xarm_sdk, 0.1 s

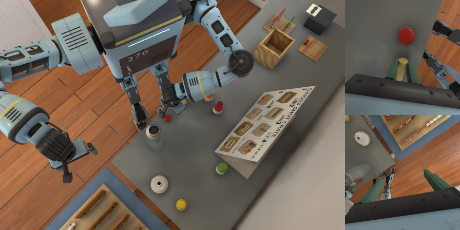R 399 -422 308, 0 0 -100, 0 -100 0, 110. L 283 34 28, -4 17 -98, -97 -23 0, 23. Base. Camera 720 -220 1219, -32 17 -93, 47 88 0
right.set_servo_cartesian([399.3, -422.0, 307.6, 180.0, 0.0, 0.0])
right.set_gripper_position(850)
left.set_servo_cartesian([283.5, 34.2, 27.7, 180.0, 10.0, -77.0])
left.set_gripper_position(174)
base.move(0.0, 0.0, 0.0)

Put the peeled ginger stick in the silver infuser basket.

left.set_servo_cartesian([283.5, 34.2, 41.7, 180.0, 10.0, -77.0])
left.set_gripper_position(121)
base.move(-0.2, -0.2, 0.0)
